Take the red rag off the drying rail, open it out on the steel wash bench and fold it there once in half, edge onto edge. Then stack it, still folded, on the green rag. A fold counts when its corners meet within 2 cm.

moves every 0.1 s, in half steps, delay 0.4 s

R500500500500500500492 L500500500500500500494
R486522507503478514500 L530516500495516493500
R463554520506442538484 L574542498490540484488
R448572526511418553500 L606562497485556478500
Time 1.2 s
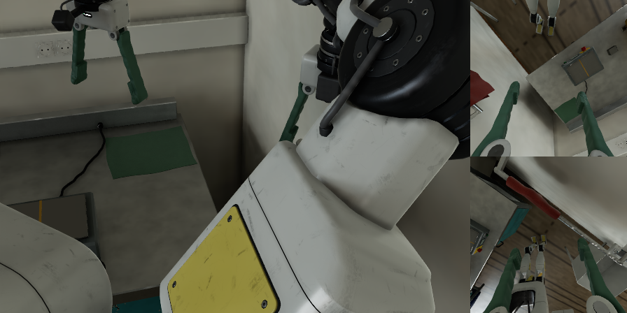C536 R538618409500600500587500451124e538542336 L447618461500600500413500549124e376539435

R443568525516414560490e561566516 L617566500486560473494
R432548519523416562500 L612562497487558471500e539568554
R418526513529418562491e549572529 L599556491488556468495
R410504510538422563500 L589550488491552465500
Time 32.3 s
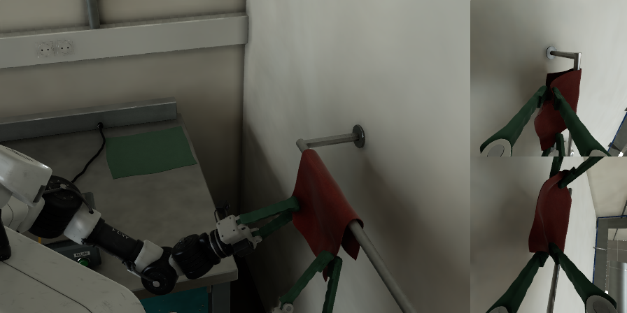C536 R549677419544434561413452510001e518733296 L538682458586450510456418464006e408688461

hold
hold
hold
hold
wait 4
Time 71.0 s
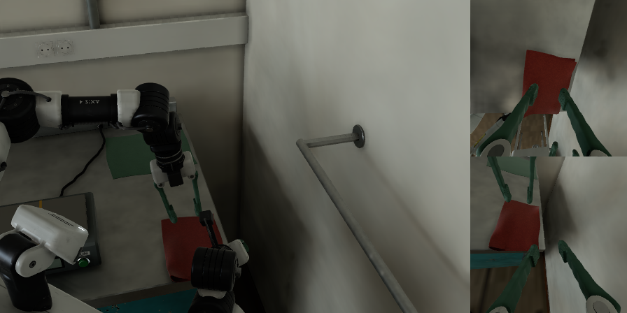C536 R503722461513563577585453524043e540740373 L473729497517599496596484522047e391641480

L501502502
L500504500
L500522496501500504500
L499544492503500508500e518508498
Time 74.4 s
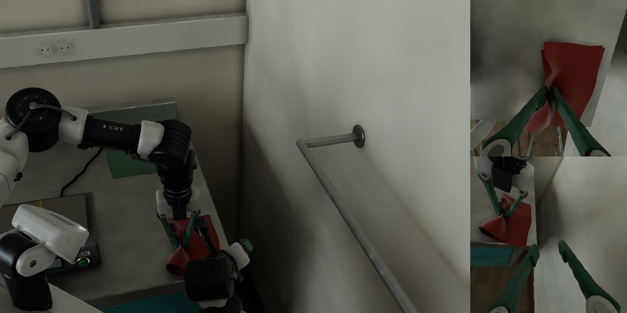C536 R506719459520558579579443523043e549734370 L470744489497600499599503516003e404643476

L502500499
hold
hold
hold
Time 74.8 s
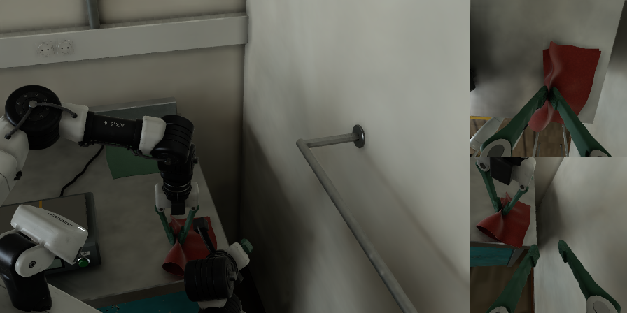C536 R506719459520558579579443523043e549734370 L469742489495600499599505513003e405642474

hold
hold
hold
hold
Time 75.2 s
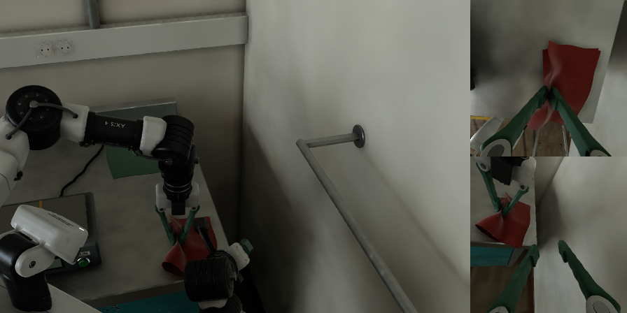C536 R506719459520558579579443523043e549734370 L469742489495600499599505513003e405642474

hold
hold
hold
hold
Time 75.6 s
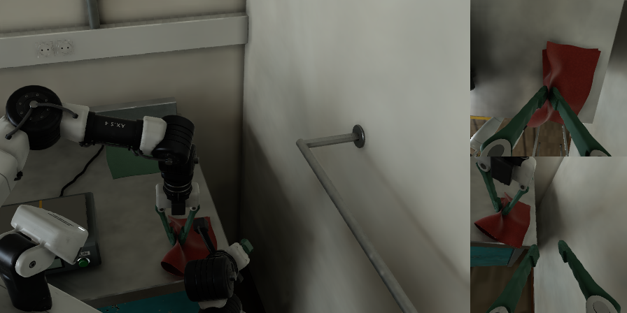C536 R506719459520558579579443523043e549734370 L469742489495600499599505513003e405642474

hold
hold
hold
hold
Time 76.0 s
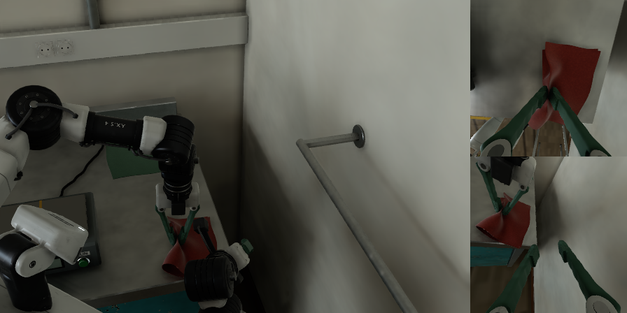C536 R506719459520558579579443523043e549734370 L469742489495600499599505513003e405642474

hold
hold
hold
hold
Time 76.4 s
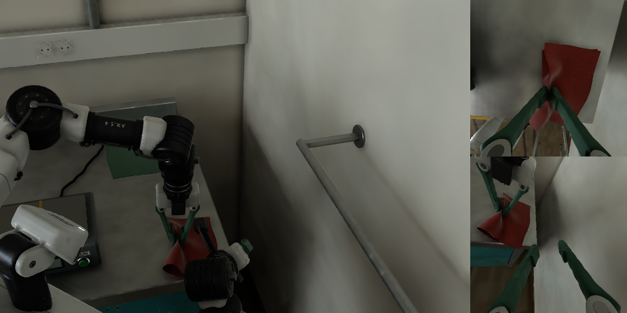C536 R506719459520558579579443523043e549734370 L469742489495600499599505513003e405642474

hold
hold
hold
hold
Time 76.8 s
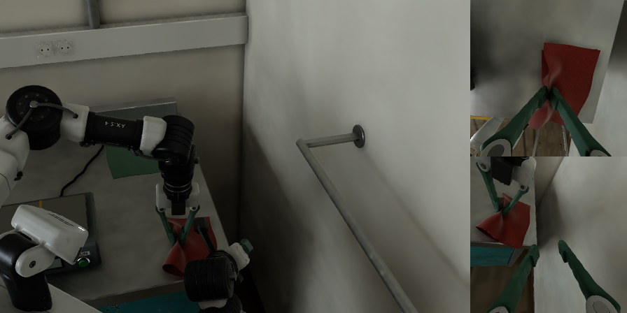C536 R506719459520558579579443523043e549734370 L469742489495600499599505513003e405642474

hold
hold
hold
hold
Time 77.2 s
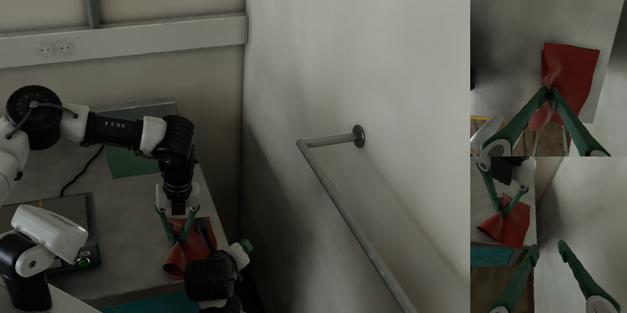C536 R506719459520558579579443523043e549734370 L469742489495600499599505513003e405642474

hold
hold
hold
hold
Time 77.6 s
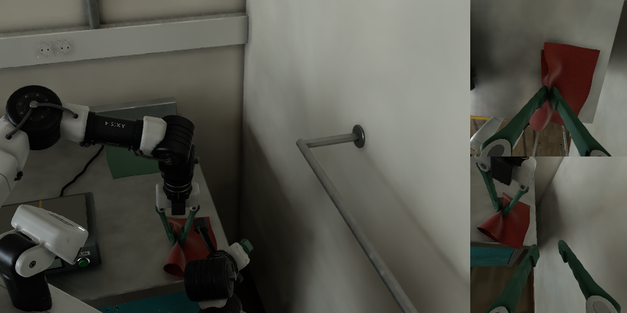C536 R506719459520558579579443523043e549734370 L469742489495600499599505513003e405642474

hold
hold
hold
hold
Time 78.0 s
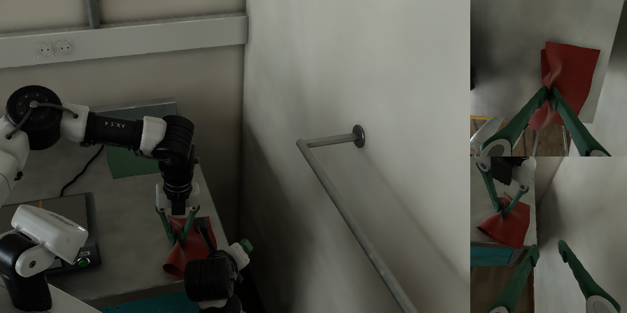C536 R506719459520558579579443523043e549734370 L469742489495600499599505513003e405642474

hold
hold
hold
hold
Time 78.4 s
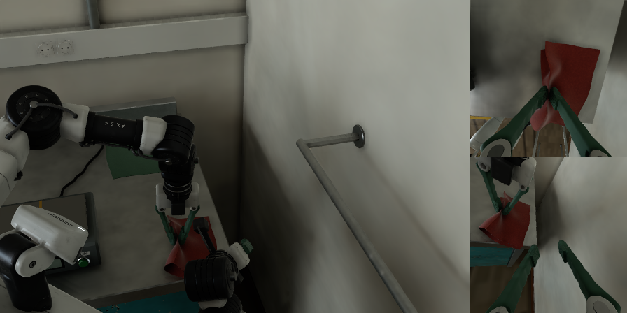C536 R506719459520558579579443523043e549734370 L469742489495600499599505513003e405642474

hold
hold
hold
hold
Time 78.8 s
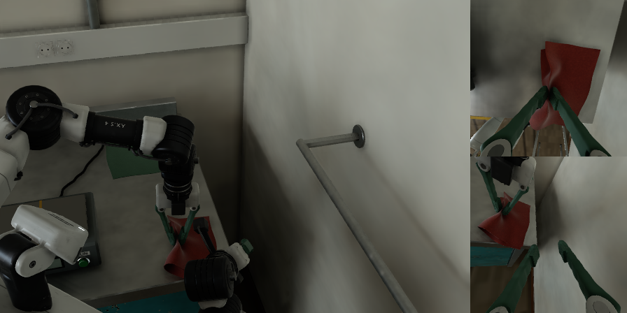C536 R506719459520558579579443523043e549734370 L469742489495600499599505513003e405642474

L483492511505518502500
L467484521508536505500
L462480529509542507500e486464490
L463484533510544509500
L468486540509548514500
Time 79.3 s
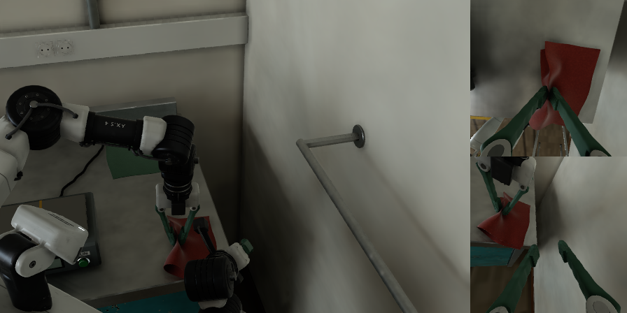C536 R506719459520558579579443523043e549734370 L469742489495600499599505512003e405642474

L470490545510548516500
L472492551511548517500
L470494558513548519500
L473496565516548522500
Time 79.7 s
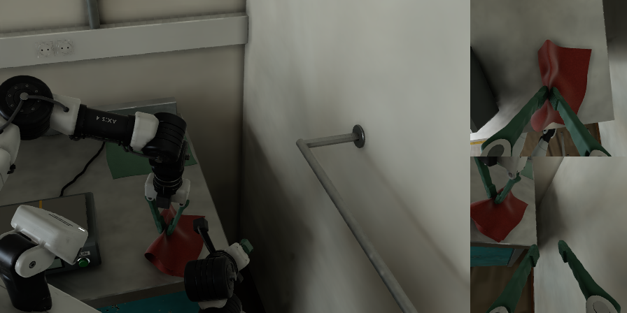C536 R506719459520558579579443523043e549734370 L461738496490599509597511480003e402635473

L477496570516546522500
L478496574516544522500e511504496
L479498576518540521500e507510502
L481500575520534518500e502520510
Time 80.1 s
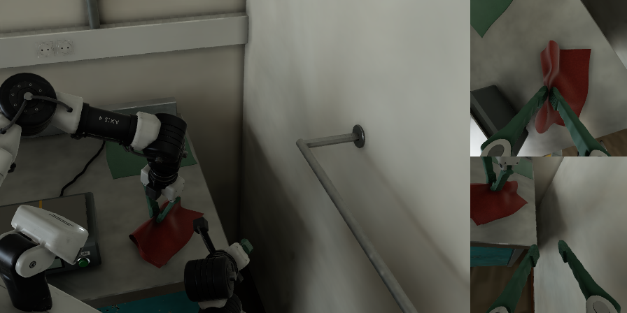C536 R506719459520558579579443523043e549734370 L454736508483596522582527449003e404631470

Re508492504 L485498576519530517500e500520511
L486498578519528517500e500520511
L488498577519526517500e499524513
L488498579520524514500e494528517
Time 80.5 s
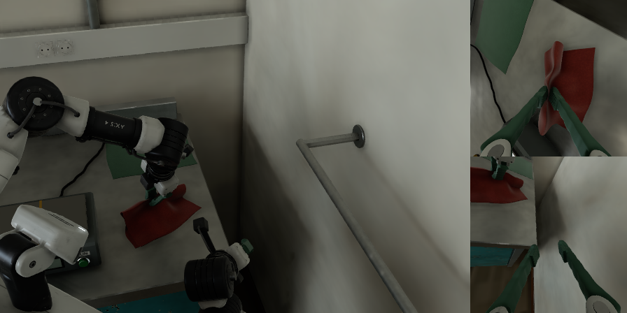C536 R506719459520558579579443523043e549734370 L450736522478590537560543432003e407632468

L488498572519522512500e491530521
L493498545512514509500e490520514
L499498515505504502500
hold
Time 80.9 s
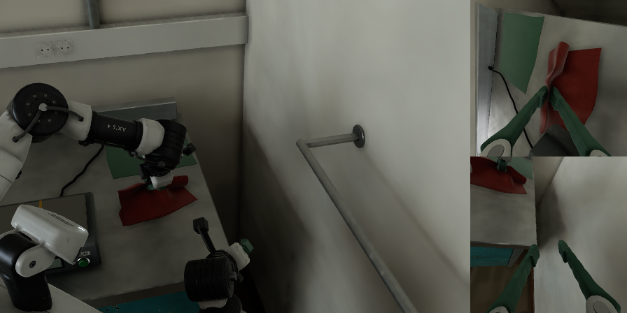C536 R506719459520558579579443523043e550733371 L446735540477580555536560428003e407637471

L501500497
hold
hold
hold
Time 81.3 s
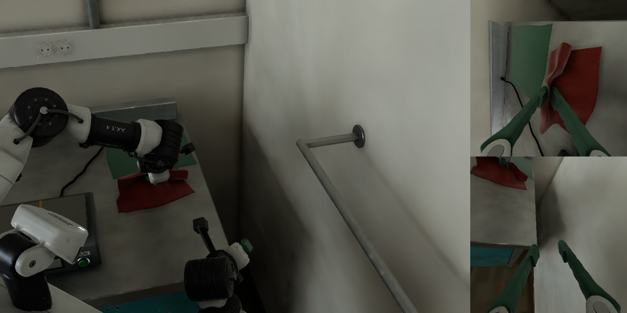C536 R506719459520558579579443523043e550733371 L445735549478575562527566430003e406641474

hold
R500500500
hold
hold
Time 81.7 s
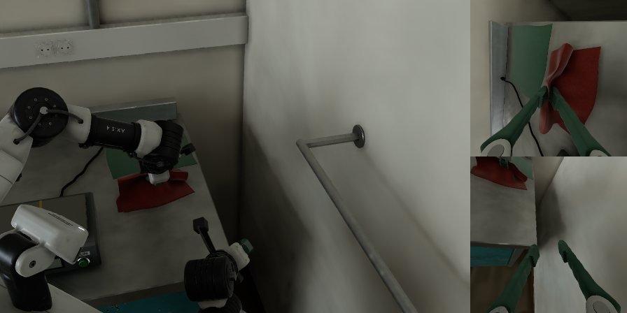C536 R506719459520558579579443523043e550733371 L445735548478575563527567431003e406641474

hold
hold
hold
hold
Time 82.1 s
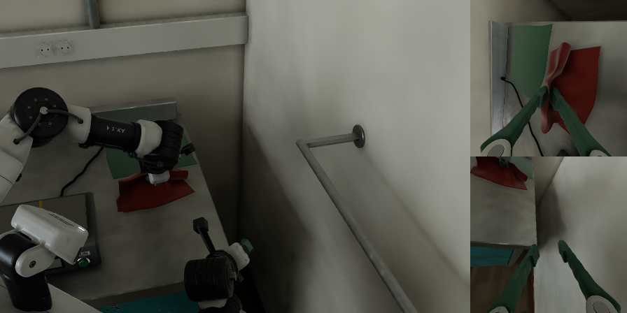C536 R506719459520558579579443523043e550733371 L445735548478575563527567431003e406641474

hold
hold
hold
hold
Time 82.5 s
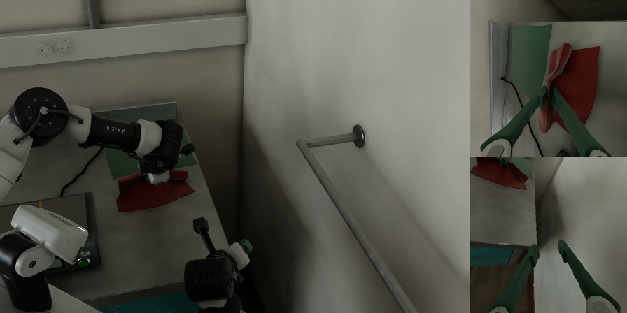C536 R506719459520558579579443523043e550733371 L445735548478575563527567431003e406641474

hold
hold
hold
hold
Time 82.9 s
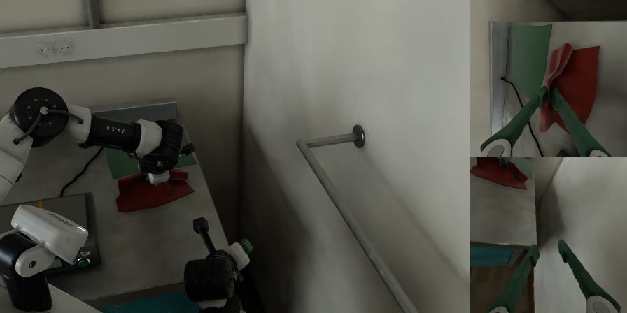C536 R506719459520558579579443523043e550733371 L445735548478575563527567431003e406641474

hold
L502504529505508502500e487516511
L504508556508518504500e477534525
L501512568508520505500e471544530
L501512568510518505500e472546527
L502514563511516502500e470550528
L499516560511514500500e468544524
L492518560509512501500e468546523
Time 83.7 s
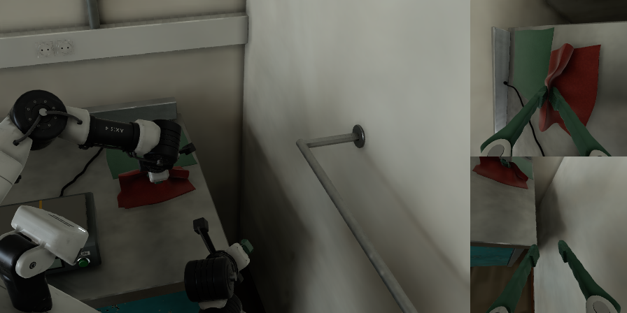C536 R506719459520558579579443523043e550733371 L446736554480572566522569431003e404645476

L489518557509510501500e469544520
L488514554509506501500e480536514
L487510552508504499500
L486512550506502500500
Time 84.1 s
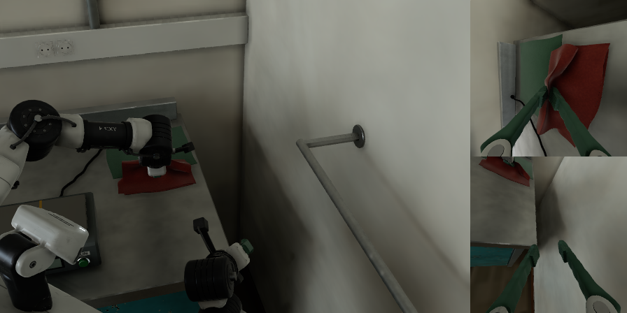C536 R506719459520558579579443523043e550733371 L446739568487567573512574434003e398655482

L484506549506500500500
L484508544506498500500
L485508540504498500500e503532501
L484510538504496500500
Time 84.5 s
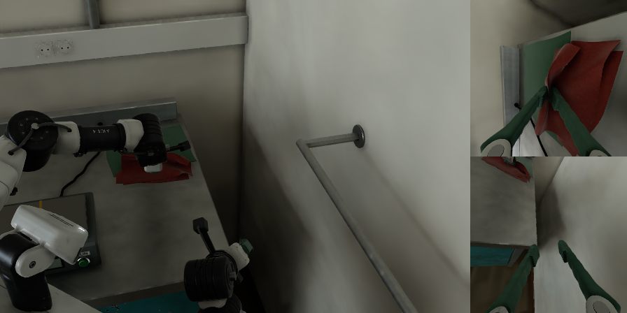C536 R506719459520558579579443523043e550733371 L443742580489563577508577437003e394663484

L482514537504494500500
L484514531504494500500
L483516530503494501500
L488516519
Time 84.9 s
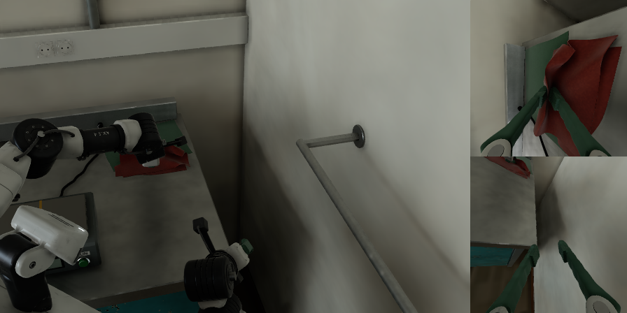C536 R506719459520558579579443523043e550733371 L440743588488561579509580440003e396669484

hold
L499516503501500502500
hold
hold
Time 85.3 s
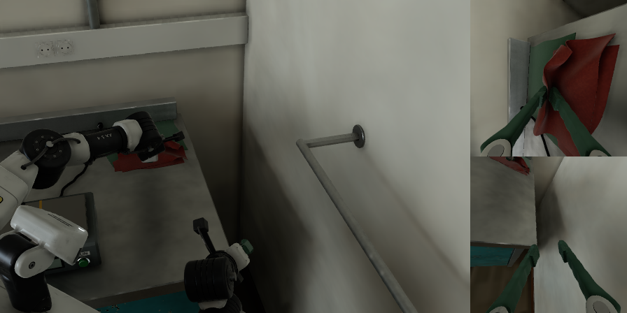C536 R506719458520558579579443522043e550733371 L436743596485558580512581443003e400674483

hold
L505516485498502501500
L510516471498504501500
L514514463498504501500
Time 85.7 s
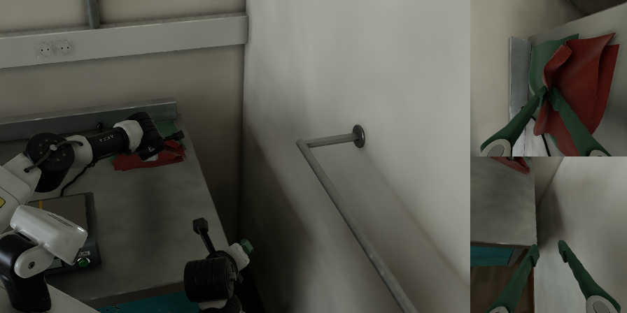C536 R506719458520558579579443522043e550733371 L436743597484557580511582444003e401675483

L515514458498504501500
L516514458497506499500
L515514460496506500500
L515512460496504501500
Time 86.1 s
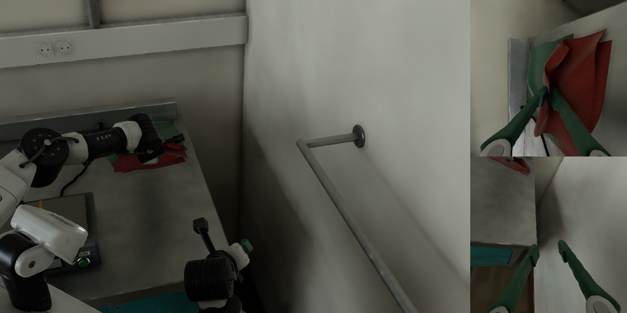C536 R506719459520558579579443523043e550733371 L437743594485557581510582444003e398673484

L515512460498504501500
L509512473
hold
hold
